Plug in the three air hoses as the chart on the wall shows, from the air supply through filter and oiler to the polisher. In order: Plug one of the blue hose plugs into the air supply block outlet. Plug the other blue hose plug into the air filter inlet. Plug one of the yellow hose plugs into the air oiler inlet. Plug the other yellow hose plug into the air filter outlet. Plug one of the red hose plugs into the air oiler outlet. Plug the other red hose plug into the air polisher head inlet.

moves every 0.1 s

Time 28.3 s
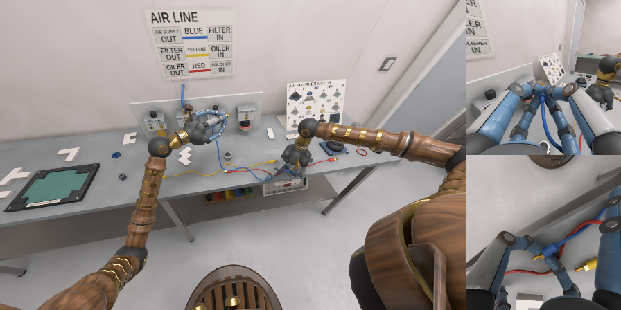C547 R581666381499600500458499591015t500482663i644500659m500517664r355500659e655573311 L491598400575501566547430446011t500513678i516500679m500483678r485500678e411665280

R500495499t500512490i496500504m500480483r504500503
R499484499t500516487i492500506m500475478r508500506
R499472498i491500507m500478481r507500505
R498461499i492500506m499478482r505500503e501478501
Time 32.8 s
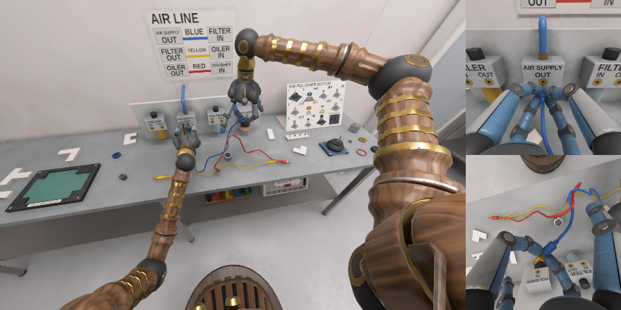C547 R516599403499600500435499576011t500485661i616500677m501515661r374500673e606538351 L442632427482514597569431522011t500513678i516500679m500483678r485500678e429672271

L498501508
L497501510
Rt501515487i499500500m498478483r497500498 L496501512
L496501514
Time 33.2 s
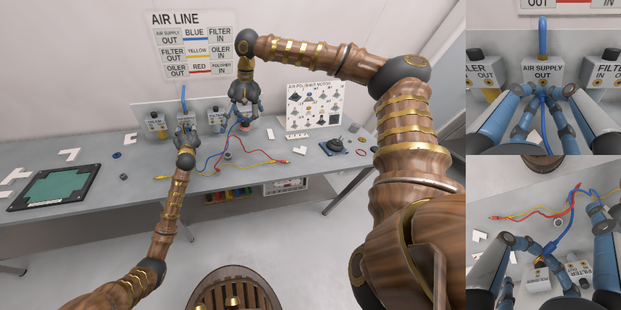C547 R516599404499600500435499576011t500485661i616500677m500515661r374500673e605538352 L442632428482514597569431522010t500513678i515500678m500483678r485500678e429672272

hold
hold
L495503513
hold
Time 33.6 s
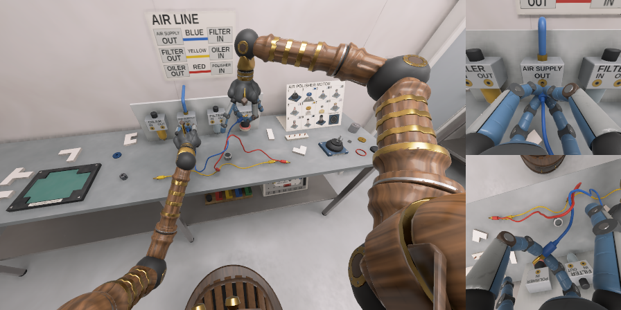C547 R516599404499600500435499576011t500485660i615500677m500515661r374500673e605538353 L442632429482514597568431523010t500513678i515500678m500483678r485500678e428672273

hold
L496503506
L498503499
L499501497
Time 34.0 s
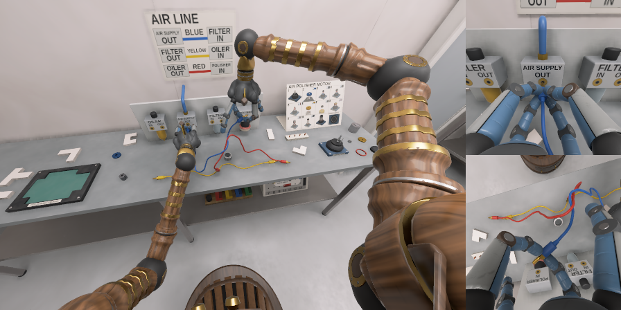C547 R516600404499600500435499576011t500485660i615500677m500515661r374500673e605538352 L442632427482514597568431523011t500513678i515500678m500483678r485500678e429672271

hold
hold
L499498500e494498505
L499498502
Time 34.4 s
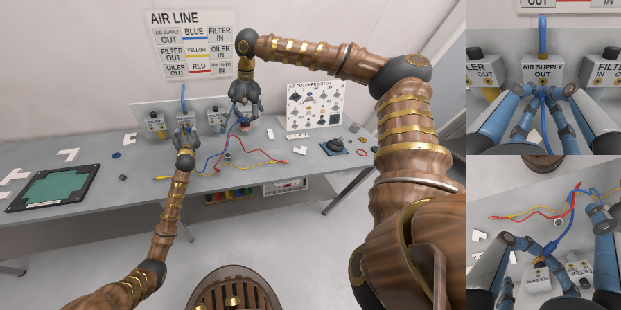C547 R516599403499600500435499576011t500485660i615500677m500515661r374500673e606538351 L442632426482514597569431522011t500513678i515500678m500483678r485500678e429672270

L498498504
L498499505
L497499506
L497499506
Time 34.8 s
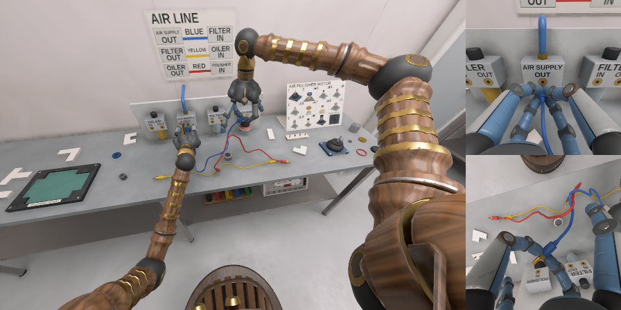C547 R516599403499600500435499576011t500485660i615500677m500515661r374500673e606538351 L442632427482514597569431523010t500513678i515500678m500483678r485500678e428672271

hold
hold
L499499496
L500500487501500500500
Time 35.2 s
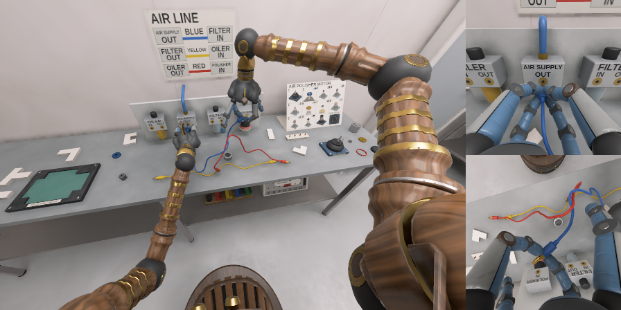C548 R516600403499600500435499576011t500485660i615500677m500515661r374500673e606538351 L442632426482514597568431523011t500513678i515500678m500483678r485500678e428672270

L503500479503500501500
L505499474505500501500
L505498476505500501500
L504499483504500500500
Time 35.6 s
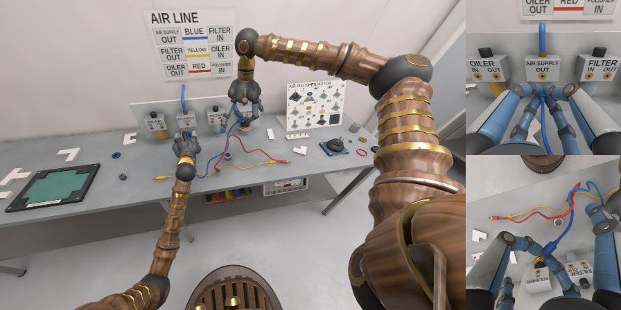C547 R516599403499600500435499576011t500485660i615500677m500515661r374500673e606538351 L444632417483509598569430519011t500513678i515500678m500483678r485500678e434676259

L501501492502500500500
hold
L499500499
hold
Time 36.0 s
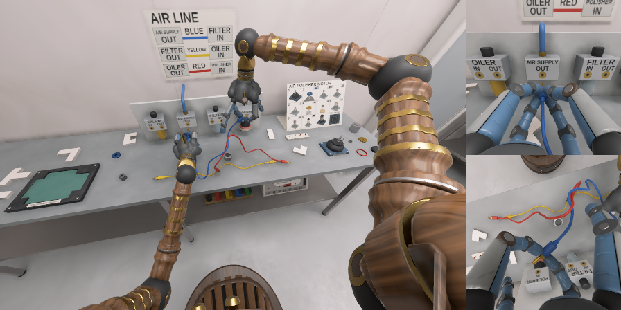C548 R516600403499600500435499576011t500485660i615500677m500515661r374500673e606538351 L444632415483507598569430518011t500513678i515500678m500483678r485500678e435677256

hold
hold
Rt500515489m499478482
L499499498
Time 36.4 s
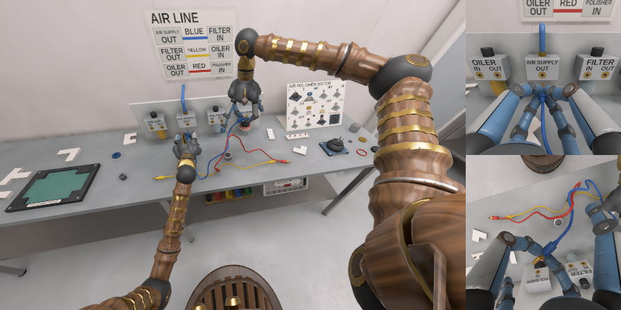C548 R516599403499600500435499576011t500485661i615500677m500515661r374500673e606538351 L444632415483507598569430518011t500513678i515500678m500483678r485500678e435677256

hold
hold
L499499499
hold
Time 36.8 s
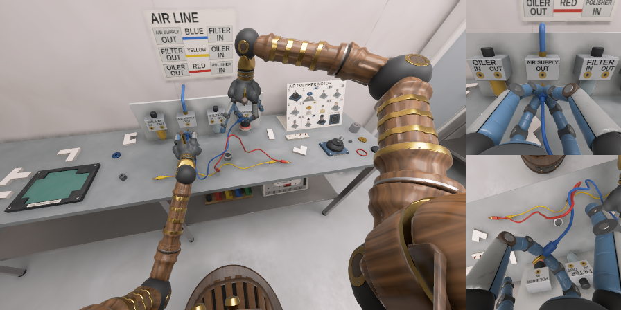C548 R516599403499600500435499576011t500485661i615500677m500515661r374500673e606538351 L444632415483507598569430518011t500513678i515500678m500483678r485500678e436677256

L499499501
L497498508
L496497515
L496497517
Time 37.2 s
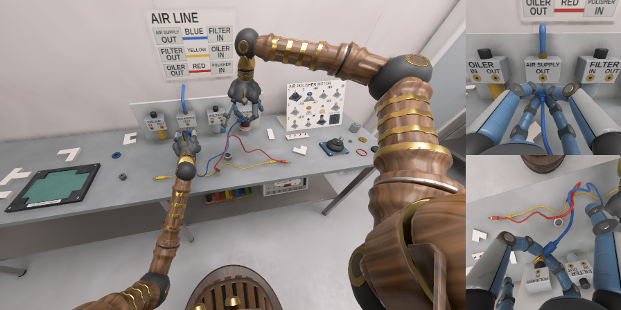C547 R516599403499600500435499576011t500485661i615500677m500515661r374500673e606538351 L443632420482507598569430518011t500513678i515500678m500483678r485500678e434676260

L497497514
L497498511
L498498507
L498498503
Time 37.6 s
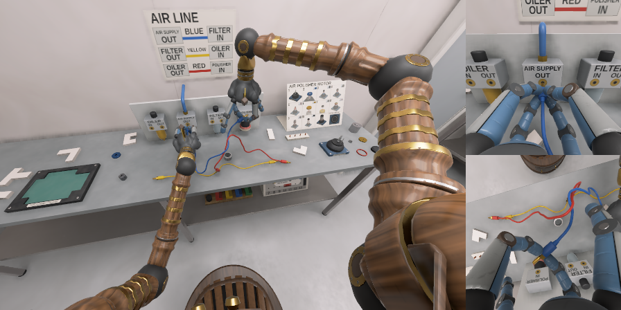C548 R516599403499600500435499576011t500485661i615500677m500515661r374500673e606538351 L443631425482507598569430518011t500513678i515500678m500483678r485500678e431674266

L499499500
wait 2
L499500499
L499501499
L499500501
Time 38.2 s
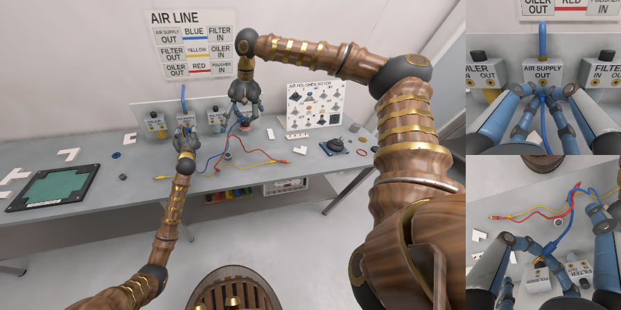C548 R516599403499600500435499576011t500485661i615500677m500515661r374500673e606538351 L442632425483507598569430518011t500513678i515500678m500483678r485500678e431674266

L499499502
L499499503
L498499503
L498499503
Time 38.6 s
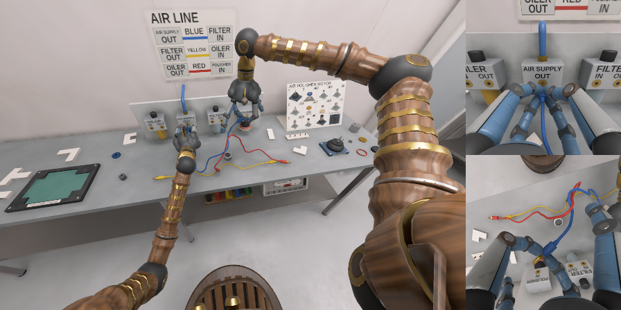C548 R516599403499600500435499576011t500485661i615500677m500515661r374500673e606538351 L442632427483507598569430518011t500513678i515500678m500483678r485500678e430673267

L498499503
hold
hold
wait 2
L499499501
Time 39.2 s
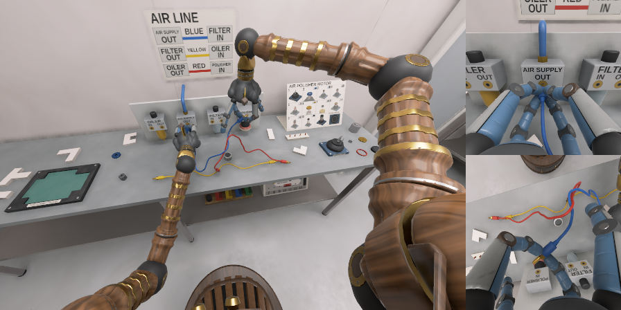C548 R516599403499600500435499576011t500485661i615500677m500515661r374500673e606538351 L442632428483507598569430518011t500513678i515500678m500483678r485500678e430673268

L499499502
L499499502
Le495498504
hold
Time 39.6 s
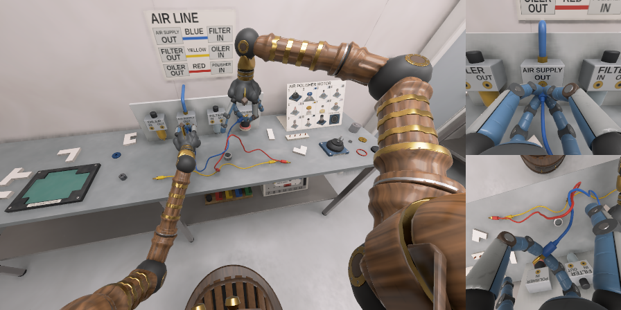C547 R516599403499600500435499576011t500485661i615500677m500515661r374500673e606538351 L442632428483507598569430518011t500513678i515500678m500483678r485500678e429673269

hold
L498499504
L497499507
L497499509
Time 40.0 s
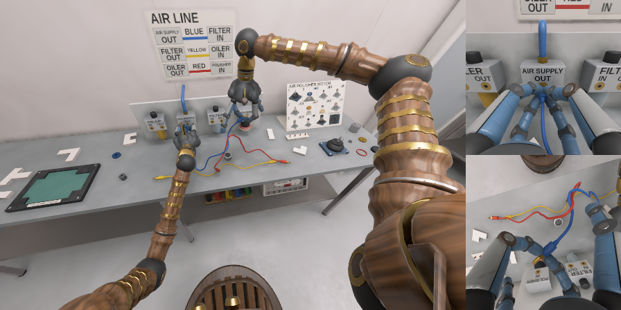C547 R516599403499600500435499576011t500485661i615500677m500515661r374500673e606538351 L441632430483508598569430518010t500513678i515500678m500483678r485500678e428672270

L497499510
L497499510e501497510
L496500511e502497510
L497500510
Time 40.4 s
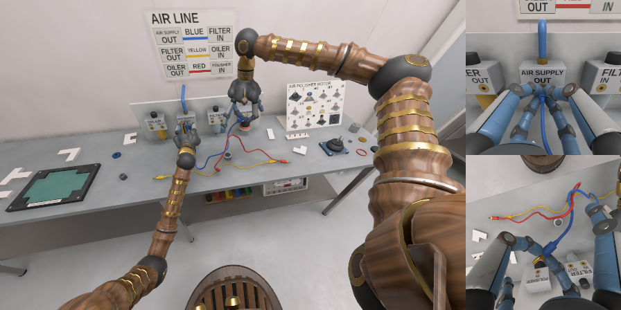C547 R516599403499600500435499576011t500485661i615500677m500515661r374500673e606538352 L441631432483508598569430518010t500513678i515500678m500483678r485500678e429672273

L497500509501500500500
hold
hold
L498500505
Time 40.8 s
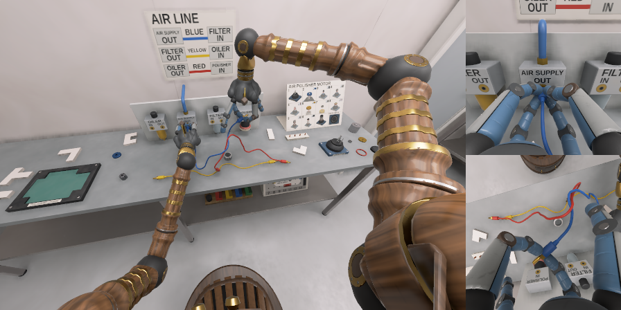C547 R516599404499600500435499576011t500485661i615500677m500515661r374500673e605538352 L441631433483507598569430517010t500513678i515500678m500483678r485500678e429672273

L499500500
L499500497
L500499495
hold
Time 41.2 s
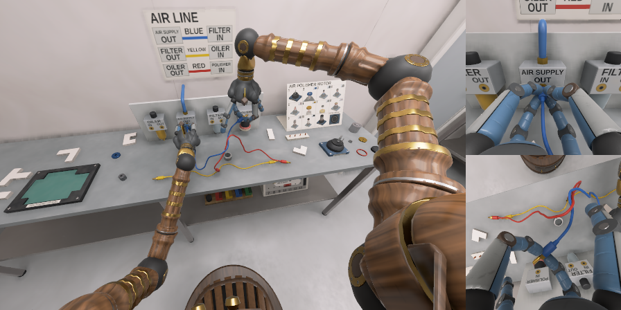C548 R516600403499600500435499576011t500485661i615500677m500515661r374500673e606538350 L441632431483507598569430517011t500513678i515500679m500483678r485500678e430672270

hold
L500499498t500480487i470500479m500530480r530500479
L500499499t500493496i489500494m500511494r511500494
L500498498t500501500i501500500m500499500r499500500
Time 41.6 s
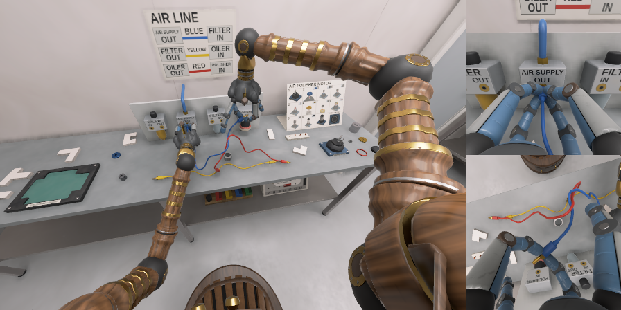C548 R516599403499600500435499576011t500485661i615500677m500515661r374500673e606537351 L441632431483507598569430517011t500513678i516500679m500482679r485500679e430672271

L500498497t500501500i501500500m500499500r499500500
L500497496t500501499i501500499m500499499r499500499
L500495495t500502499i502500499m500499499r499500499
L500491495t500506500i505500500m500496499r495500499
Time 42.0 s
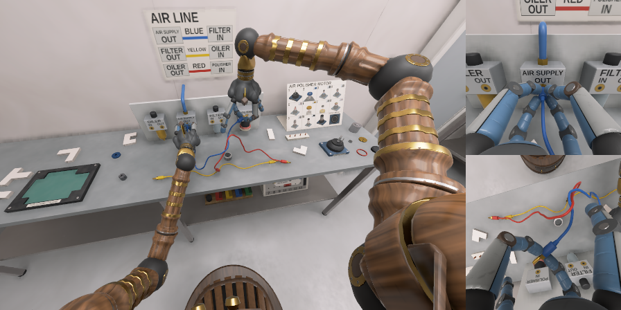C548 R516599403499600500435499576011t500485661i615500677m500515661r374500673e606537351 L441630430483507598569430517019t500516678i518500678m499478679r480500679e430672270

L501487494t500512501i511500500m501489499r489500499
L502483489t500516501i515500501m501483499r483500499
L503481483t500515501i515500501m501481499r482500499
L504482476m500490500r490500500
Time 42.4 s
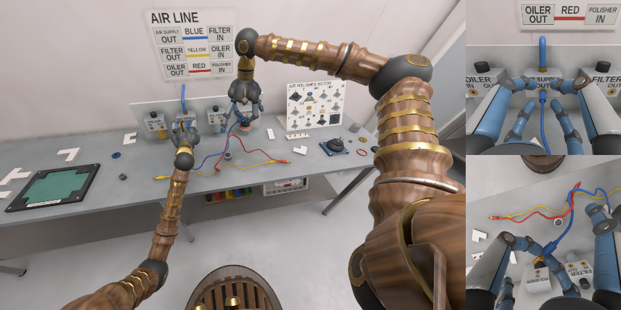C548 R516599403499600500435499576011t500485661i615500677m500515661r374500673e606538351 L443623424483507598569430517054t500534679i533500679m500460678r463500678e431673270

L506483469500501500500i505500500m500500501r497500501
L509480464500508500500
L512474460500515500500r502500501
L514470458501519500500
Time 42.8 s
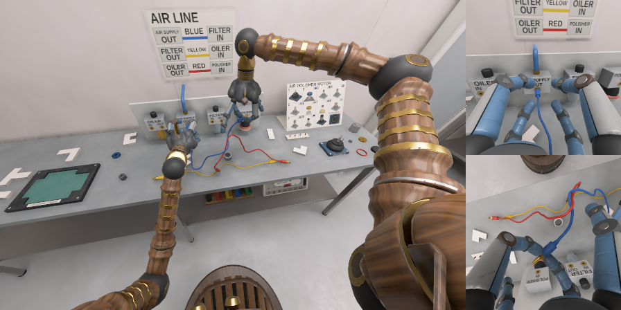C548 R516599403499600500435499576011t500485661i615500677m500515661r374500673e606538351 L448613408498507600571430507054t500536679i536500679m500463679r463500679e433675261

L516469457501522500500
L519468458501523499500
L522468460501524499500
L526470462500525500500e480496510
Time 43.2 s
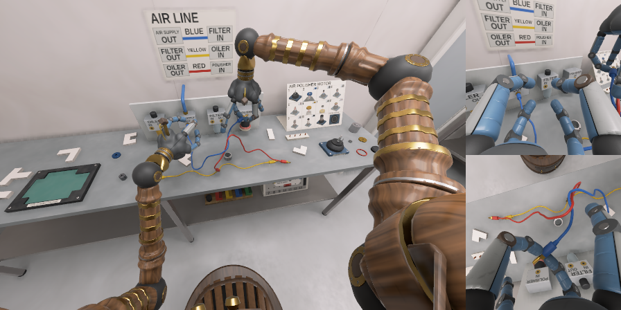C547 R516599403499600500435499576011t500485661i615500677m500515661r374500673e606538351 L458600390531505595569430481053t500536679i536500679m500463679r464500679e432676257

L530471464500526500500e474493516
L534474469501526500500e473491521
L536478476501525500500
L534483483500522500500
